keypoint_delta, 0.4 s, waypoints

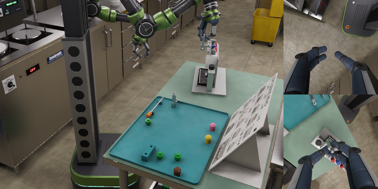R 316 575 1508, -16 99 6, -56 -14 81, 0, tips 0 -9 144, 12 9 147, -12 -1 142. L 4 862 1946, 19 98 1, -98 19 -2, 20, tips 0 19 145, 12 -18 147, -12 -18 147. Base. Camera 1772, 0 51 86, 100 0 0

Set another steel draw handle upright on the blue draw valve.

R548483595495499500492499498t500512495i500480490m500496498 L500500500495501500504499500t500500500i500500500m500500500 B500500500
